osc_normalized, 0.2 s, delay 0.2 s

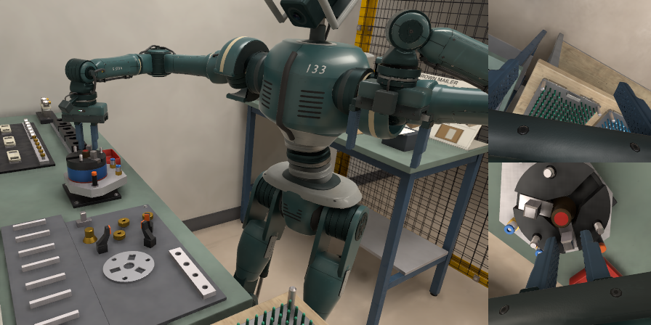R 395 -483 130, 0 0 -100, 69 -73 0, 26. L 253 291 302, 0 0 -100, 0 100 0, 110. Base. Camera 934 519 536, -72 -58 -38, -64 76 6

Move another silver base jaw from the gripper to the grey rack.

[0.000, 0.000, 0.000, 0.000, 0.000, 0.008, 0.53, 0.000, 0.000, 0.000, 0.000, 0.000, 0.000, -1.00, 0.000, 0.000, 0.000]
